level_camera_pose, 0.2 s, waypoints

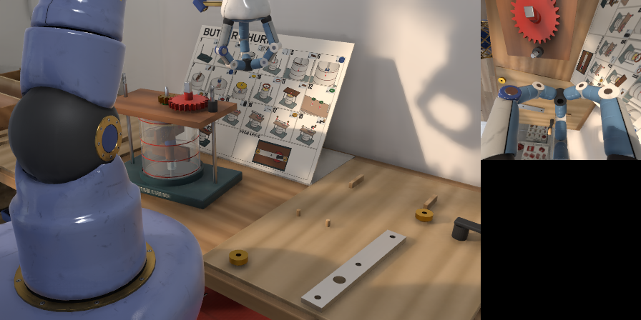R 12 229 966, 4 100 2, 81 -4 58, 13, tips 0 -16 132, 12 6 132, -12 7 132. Base. Camera 475, -1 39 92, 100 1 0
R503557491504600502581496558013t500500500i500500500m500500500 B500500500

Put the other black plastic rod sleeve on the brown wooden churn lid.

R482556499503600502581496558000t500504497i495497497m505497497
